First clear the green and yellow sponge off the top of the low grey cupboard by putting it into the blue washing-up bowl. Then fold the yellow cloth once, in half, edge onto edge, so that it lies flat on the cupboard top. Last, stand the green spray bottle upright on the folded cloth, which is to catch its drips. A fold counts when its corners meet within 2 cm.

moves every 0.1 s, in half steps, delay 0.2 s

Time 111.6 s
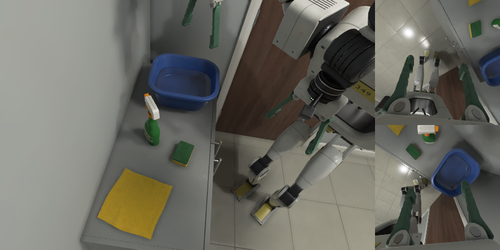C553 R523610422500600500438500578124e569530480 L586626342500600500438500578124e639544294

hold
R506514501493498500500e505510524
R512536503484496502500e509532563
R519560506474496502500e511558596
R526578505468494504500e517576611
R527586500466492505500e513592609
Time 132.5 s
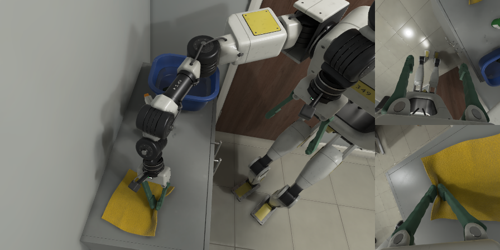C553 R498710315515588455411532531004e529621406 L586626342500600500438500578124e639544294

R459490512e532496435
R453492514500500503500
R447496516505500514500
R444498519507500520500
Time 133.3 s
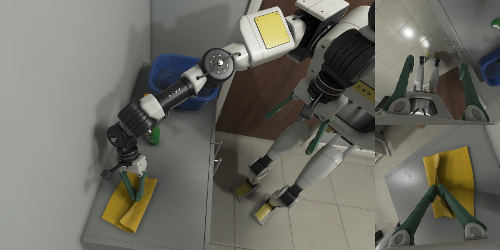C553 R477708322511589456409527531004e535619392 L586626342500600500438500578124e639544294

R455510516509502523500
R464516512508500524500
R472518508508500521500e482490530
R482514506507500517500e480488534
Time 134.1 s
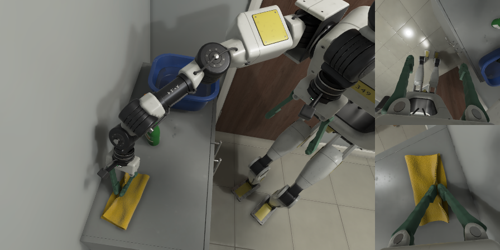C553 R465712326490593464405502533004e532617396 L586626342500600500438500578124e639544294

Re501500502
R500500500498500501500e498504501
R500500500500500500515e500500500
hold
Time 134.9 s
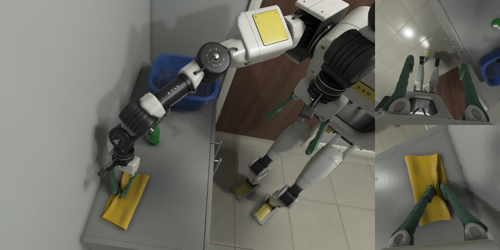C553 R465712326490593464405502533019e532617396 L586626342500600500438500578124e639544294

hold
hold
R504476505
R509452508498502501500
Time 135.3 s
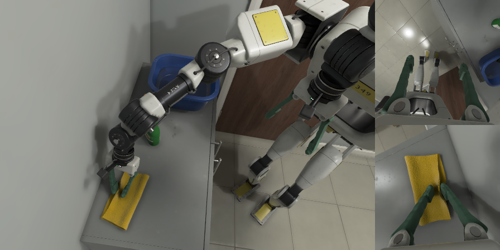C553 R465712326490593464405502533019e532617396 L586626342500600500438500578124e639544294

R520442510498506501500
R536448506498508501500e472478573
R547450503500510503500e478496575
R554456510500512503500e480506574
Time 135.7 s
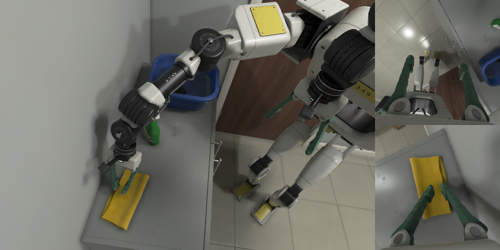C553 R470701327487592464407501536019e526610410 L586626342500600500438500578124e640544294

R558460515498514504500e484512569
R563462521498516504500
R568466532498516504500
R572474541497516502528
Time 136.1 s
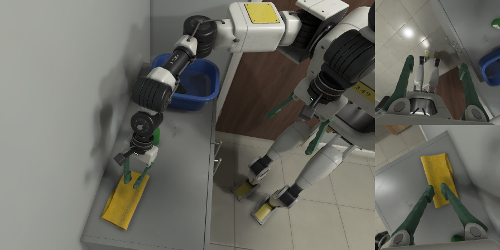C553 R480693329480591464410498544019e522611426 L586626342500600500438500578124e640544294

R578480552495518504500
R582482564495520504540
R582484574495520504540e500494567
R576488580494520505540e502468560
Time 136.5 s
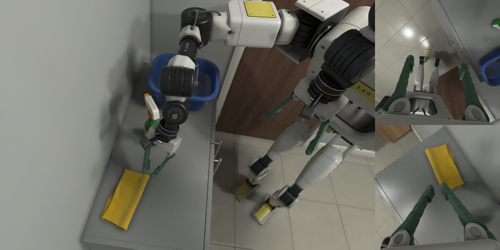C553 R495687339471589464417496556026e521612441 L586626342500600500438500578124e639544294

R571494590495520506540e502456563
R563496595495520504540e505454561
R548498603495522504540e508460561
R533498610494522505500e515464568
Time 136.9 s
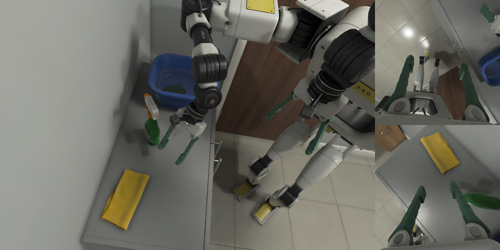C553 R511684357461585464427495568082e521605455 L586626342500600500438500578124e639544294

R507498611494522505500e520484592
R480498609491520504500e534502611
R455498595491520504500e544512614
R441496575494518505500e541520599
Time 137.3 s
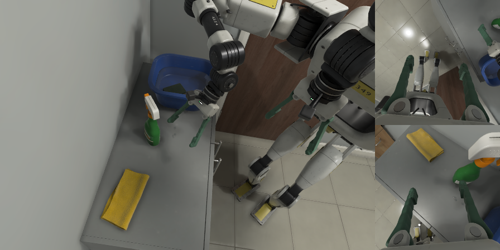C553 R514682382451580466440497580115e526601474 L586625342500600500438500578124e640544294

R439490549494514505500
R453498534495510504500
R473498517
hold
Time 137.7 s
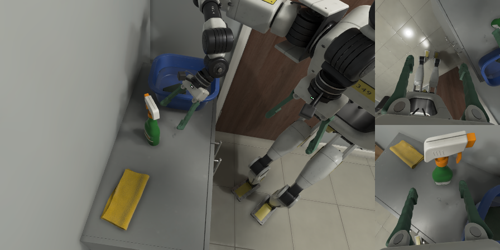C553 R504681394445577467448500586115e534604490 L586626342500600500438500578124e639544293

R498500501
hold
R498498501500502500500
R491478512500506500500
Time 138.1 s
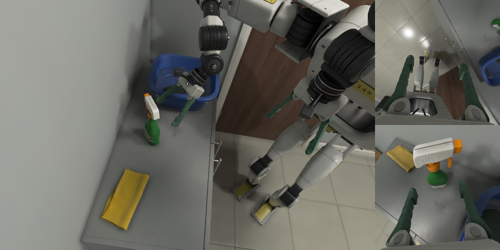C553 R501681395444576467449500586115e535604492 L586626342500600500438500578124e639544294

R482456523500512500495
R481470511500518500500
R486506488502524499500
R493524478502520499500 L499500498
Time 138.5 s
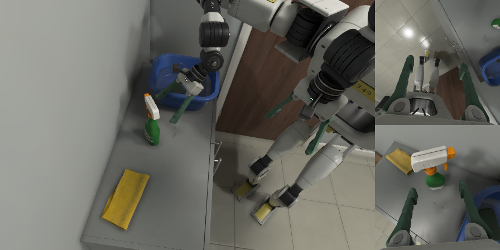C553 R499675398442576470455500589110e534602491 L586626342500600500438500578124e639544293

R499524481
R503520490501506502500
R505518494 L502498503
R505518489500504500500 L501500502
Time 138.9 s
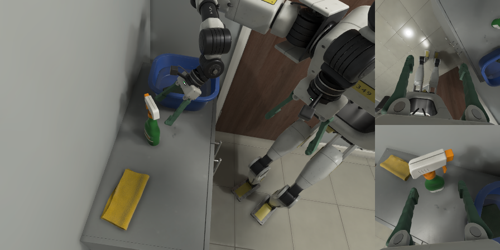C553 R497679394440577477465500594110e528603479 L585626341500600500438500578124e639543293

R501520487e491520482
R501520487500502500500e493544488
R497524492500504500500e497558490
R481534491e500536493
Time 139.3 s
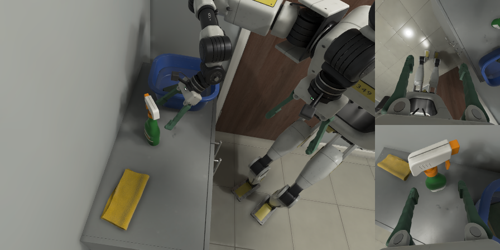C553 R498683392440577479467500594110e527608475 L586626342500600500438500578124e639544294

R466548488e502518499
R458552486
R458550486
R466544490
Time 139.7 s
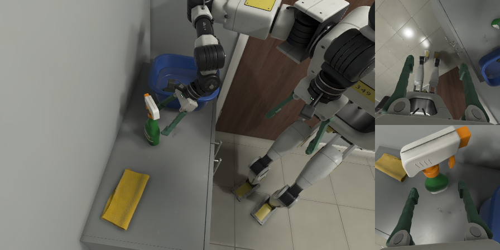C553 R493691390439577480469500595110e527614474 L586625342500600500438500578124e639544294

R475532493
R488514497
R496504498
hold
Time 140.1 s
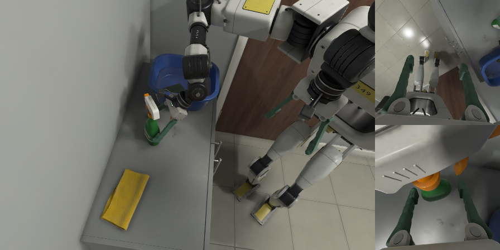C553 R487700388439577480469500595110e527617474 L586626342500600500438500578124e639544294

R502500499500500500460
R500498500500500500460
R500498500500500500460
R500500500500500500467
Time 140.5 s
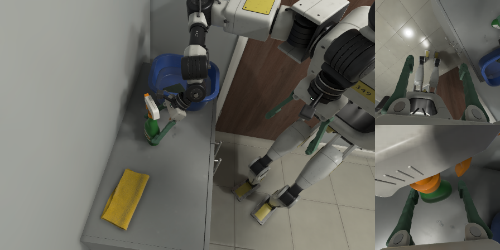C553 R487700388439577480469500595104e527617474 L586626342500600500438500578124e639544294

hold
hold
hold
hold
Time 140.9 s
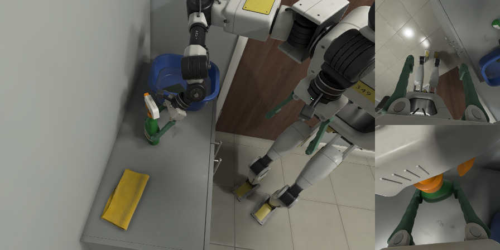C553 R487699388439577480469500595079e527617474 L586626342500600500438500578124e639544294

R506478495
R512456486500498500500
R506444458498496501500
R502446432500492500500
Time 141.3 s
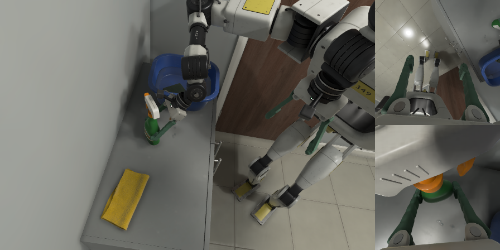C553 R488696387439577479468500595079e527616473 L585626342500600500438500578124e639544294

R488458409500490500500
R474472400500490500500
R468484399500488500500
R468484399500488503500
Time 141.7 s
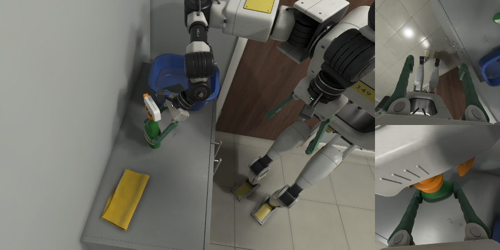C553 R487688372441577476463500593079e523615459 L586625342500600500438500578124e639544294

R468486399500488503500e491498427
R465490399498488501500e494496428
R461494400498488501500e498500430
R463500403497488502500e502504429
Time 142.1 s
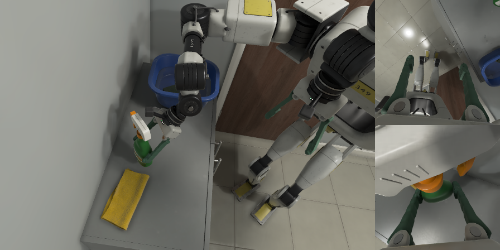C553 R480686351443578472455499589079e521615443 L586626342500600500438500578124e639544294

R465504412497490502500e504504435
R472510424497490502500e506506441
R477510442498492504500
R484510462
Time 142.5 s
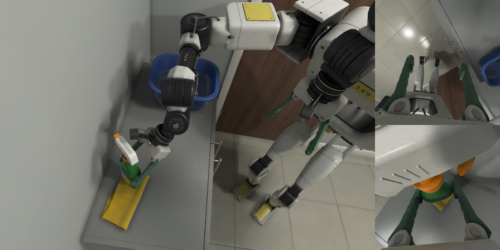C553 R471688329446577467447500585079e522616428 L585626342500600500438500578124e640544294

R491504482498498501500
hold
R501496502
hold
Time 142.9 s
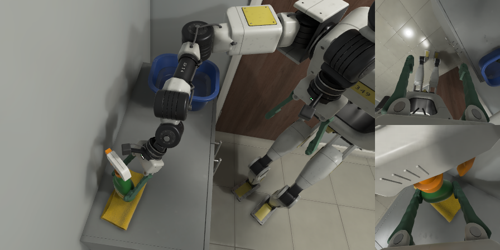C553 R469690323446577465445500584079e523617423 L585626342500600500438500578124e640544294

hold
hold
R503512500
R503526500
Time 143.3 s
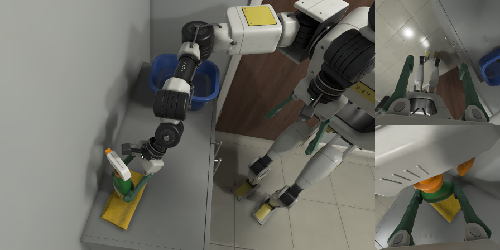C553 R469690324446577465445500584079e523617424 L585626342500600500438500578124e640544294

R503528500
R503520500
R503514500
R503514500
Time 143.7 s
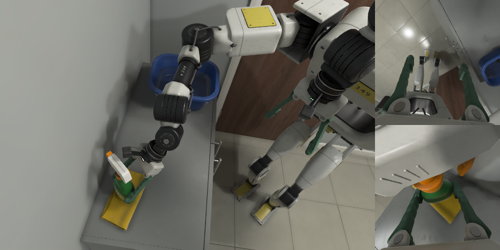C553 R470696323446577465446500584079e523620423 L585626342500600500438500578124e640544294

hold
hold
R501502502
hold
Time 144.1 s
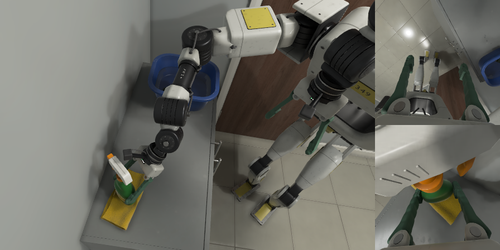C553 R470697324446576465446500584079e523621423 L586625342500600500438500578124e640544294

R500498500
hold
hold
hold
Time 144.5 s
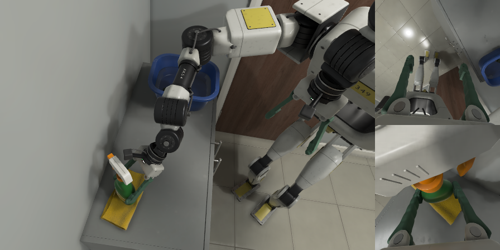C553 R470697324446577465445500584079e523621423 L586626342500600500438500578124e640544294

R500500500500500500524
hold
hold
hold
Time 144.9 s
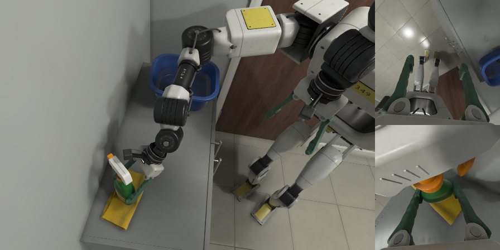C553 R470698324446577465445500584079e523621423 L586626342500600500438500578124e640544294

hold
hold
hold
R510488507
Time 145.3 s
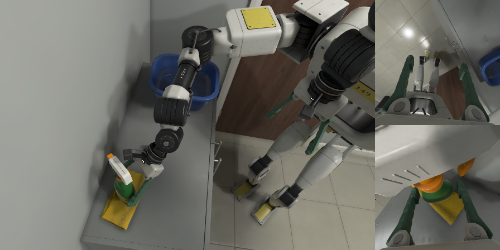C553 R470698323446577465445500584103e523621423 L586626342500600500438500578124e640544294

R522474513
R529460519
R533456521
R538448524
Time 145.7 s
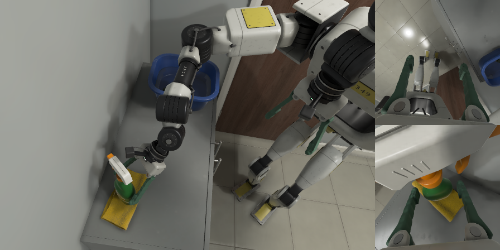C553 R474693326446576465445500584103e523620427 L586626342500600500438500578124e640544294

R543440528e492464526
R541436529
R539444526502500499500
R531456519
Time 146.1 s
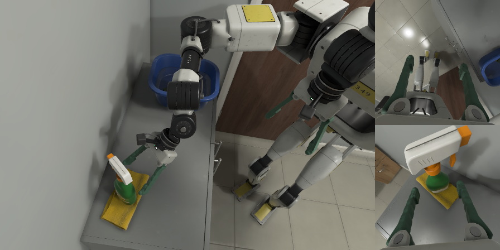C553 R481682331446576464445500584103e521613432 L586626342500600500438500578124e640544294

R522468513
R512482509
hold
hold
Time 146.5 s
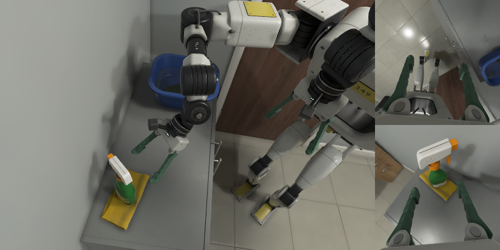C553 R487673335446576464445500584103e521610434 L586626342500600500438500578124e640544294

hold
hold
hold
hold
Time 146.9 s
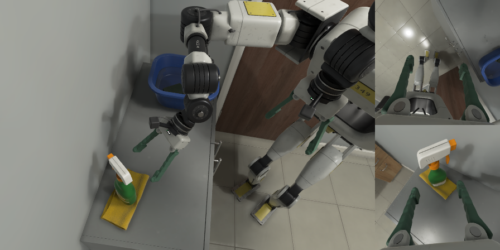C553 R487673335446577465445500584103e521610434 L586626342500600500438500578124e640544294

hold
hold
hold
hold
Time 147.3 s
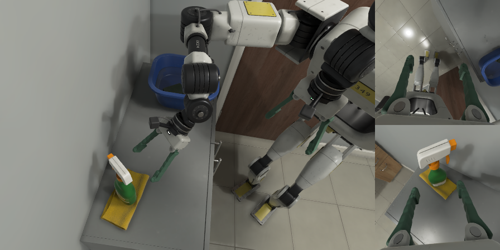C553 R487673335446577465445500584103e521610434 L586626342500600500438500578124e640544294

hold
hold
hold
hold
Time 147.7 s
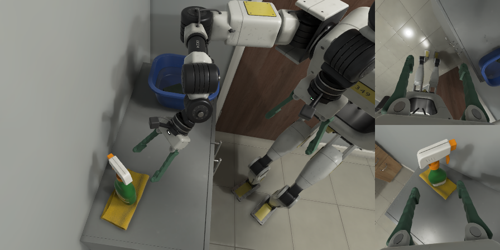C553 R487673335446577465445500584103e521610434 L586626342500600500438500578124e640544294

hold
hold
hold
hold
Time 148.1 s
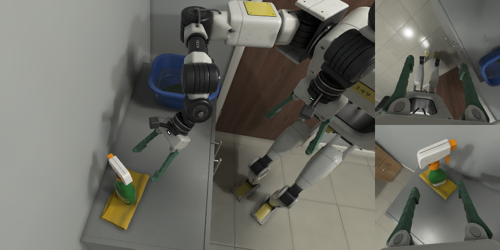C553 R487673335446577465445500584103e521610434 L586626342500600500438500578124e640544294

done
